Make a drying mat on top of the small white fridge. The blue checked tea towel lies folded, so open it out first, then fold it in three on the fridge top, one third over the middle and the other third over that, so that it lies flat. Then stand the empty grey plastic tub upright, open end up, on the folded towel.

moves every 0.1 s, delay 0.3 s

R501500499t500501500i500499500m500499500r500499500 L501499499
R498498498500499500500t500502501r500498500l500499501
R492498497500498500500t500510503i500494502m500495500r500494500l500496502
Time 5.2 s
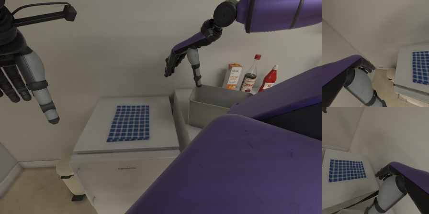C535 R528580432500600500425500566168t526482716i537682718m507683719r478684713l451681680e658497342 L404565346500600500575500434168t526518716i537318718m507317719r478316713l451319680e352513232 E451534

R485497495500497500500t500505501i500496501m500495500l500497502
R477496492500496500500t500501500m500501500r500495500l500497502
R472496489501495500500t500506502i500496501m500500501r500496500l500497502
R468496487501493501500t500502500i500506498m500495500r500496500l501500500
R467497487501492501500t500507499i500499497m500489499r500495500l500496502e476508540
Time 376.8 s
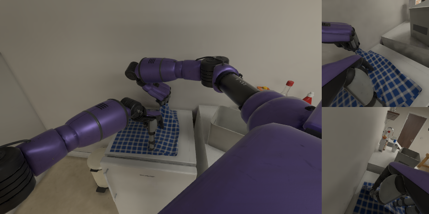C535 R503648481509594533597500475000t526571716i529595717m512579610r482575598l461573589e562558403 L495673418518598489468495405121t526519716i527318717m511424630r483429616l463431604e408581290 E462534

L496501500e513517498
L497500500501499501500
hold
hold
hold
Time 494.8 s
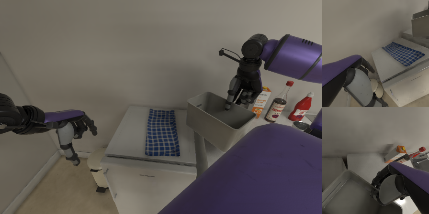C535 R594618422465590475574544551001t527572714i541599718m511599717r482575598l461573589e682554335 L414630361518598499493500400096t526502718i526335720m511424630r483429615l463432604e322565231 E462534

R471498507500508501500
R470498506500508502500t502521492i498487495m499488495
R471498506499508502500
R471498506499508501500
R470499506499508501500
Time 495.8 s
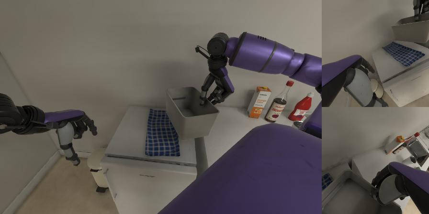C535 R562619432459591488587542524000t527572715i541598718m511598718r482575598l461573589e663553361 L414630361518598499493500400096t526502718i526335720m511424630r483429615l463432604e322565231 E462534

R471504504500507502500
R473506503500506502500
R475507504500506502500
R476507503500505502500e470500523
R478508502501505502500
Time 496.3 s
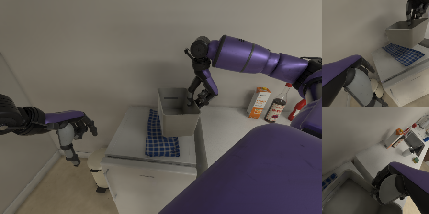C535 R545623435458590493590543510000t527572715i541598718m511598718r482575598l461573589e650554374 L414631361518598499493500400096t526502718i526335720m511424630r483429615l463432604e322565232 E462534

R481511502501504502500
R484517503500503502500
R486521503500503502500
R488521502
R492517500501501501500
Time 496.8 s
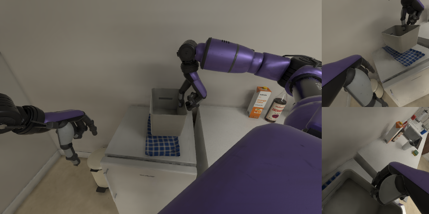C535 R533628438457590497590543502000t527572715i541598718m511598718r482575598l461573589e640554382 L414630361518598499493501400096t526502718i526335720m511424630r483429615l463432604e322565231 E462534

R496511499501501501500
R499504499
hold
hold
hold
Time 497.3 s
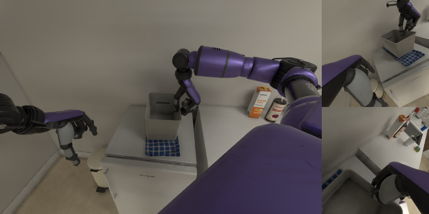C535 R527638439457590499590543499000t527572715i541598718m511598718r482575598l461573589e634557385 L414630361518598499493500400096t526502718i526335720m511424630r483429615l463432604e322565231 E462534

hold
hold
hold
R500498499
R500498500501501501500
hold
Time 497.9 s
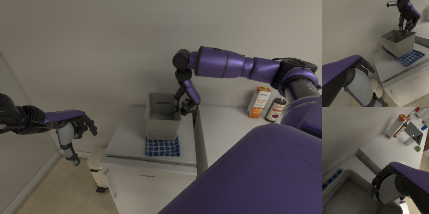C535 R527638439457590499590543499000t527572715i541598718m511598718r482575598l461573589e635556385 L414630361518598499493500400096t526502718i526335720m511424630r483429615l463432604e322565231 E462534

hold
hold
R501499498
R500501498500499500500
R500503499
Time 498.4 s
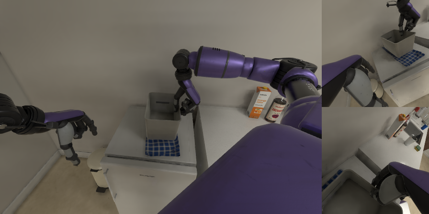C535 R527638439457590500590543498000t527572715i541598718m511598718r482575598l461573589e635556385 L414630361518598499493500400096t526502718i526335720m511424630r483429615l463432604e322565231 E462534

R499505499500499499500
R499505499500499499500
R499505498500499499500
R500503498500499499500
R500502498
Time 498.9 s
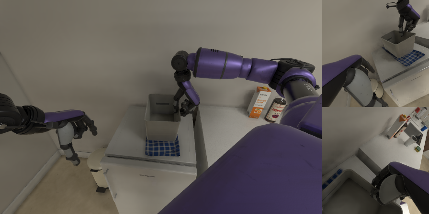C535 R527640439459591499591541500000t527572715i541598718m511598718r482575598l461573589e633557386 L414630361518598499493500400096t526502718i526335720m511424630r483429615l463432604e322565231 E462534

R500500499501500500500
hold
hold
hold
R502499498
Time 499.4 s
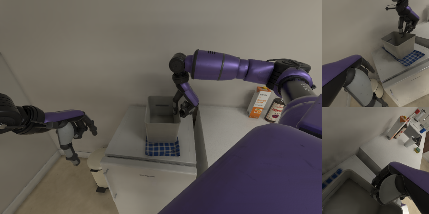C535 R526642439461592499592539501000t527572715i541598718m511598718r482575598l461573589e631558387 L414630361518598499493500400096t526502718i526335720m511424630r483429615l463432604e322565231 E462534

R502500498
R501501499
R501501499
R501501499
R501501498
R500501498
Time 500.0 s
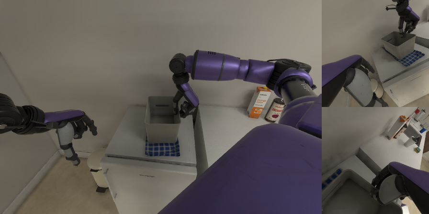C535 R526643439461592499592539501000t527572715i541598718m511598718r482575598l461573589e632558387 L414630361518598499493500400096t526502718i526335720m511424630r483429615l463432604e322565231 E462534

R500502499
R501502499t503522492i497487495
R501501499
R501500499
R501501499
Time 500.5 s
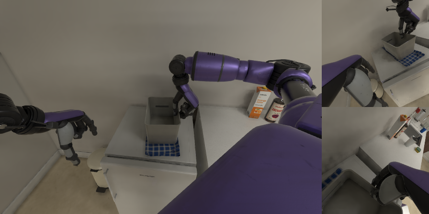C535 R526645439461592499592539501000t527572715i541598718m511598718r482575598l461573589e632559387 L414630361518598499493500400096t526502718i526335720m511424630r483429615l463432604e322565231 E462534

R501502499
R501502499
hold
R501498498
hold
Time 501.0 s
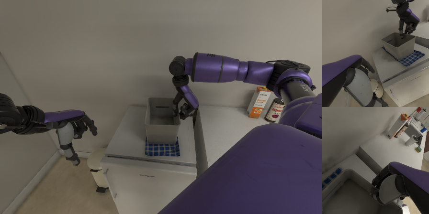C535 R526646439461592499592539501000t527572715i540598718m511597718r482575598l461573589e632559387 L414630361518598499493500400096t526502718i526335720m511424630r483429615l463432604e322565231 E462534

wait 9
R501499499
R501500499
R501501499
R501501499
hold
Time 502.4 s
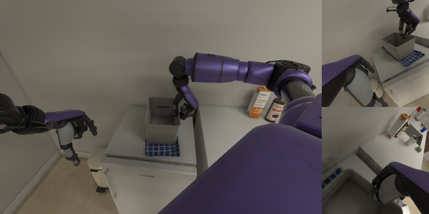C535 R526646439461592499592539501000t527572715i540598718m511597718r482575598l461573589e632559387 L414630361518598499493500400096t526502718i526335720m511424630r483429615l463432604e322565231 E462534

hold
R501499499
hold
hold
hold
R501498499
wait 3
Rt502519493i498488496m499491496
Rt502516495i499490497m499493497
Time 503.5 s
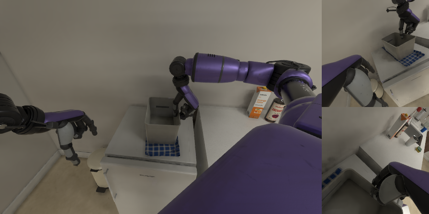C535 R527646439461592499592539501000t527572715i540598718m511597718r482575598l461573589e632559387 L414630361518598499493500400096t526502718i526335720m511424630r483429615l463432604e322565231 E462534

R501500499500500500500t501510497i499493498m500495498
Rt500503499i500498499m500499499l500501500
Rt500500499i499501500m500501500l500500501
Rt500500499i500502500l500499500
Ri500501500l501499500
Rt500501500i500501500m500502500l501500500
Rt500498500i500504500m500505500
Rt500497500m500504500
Ri500501500
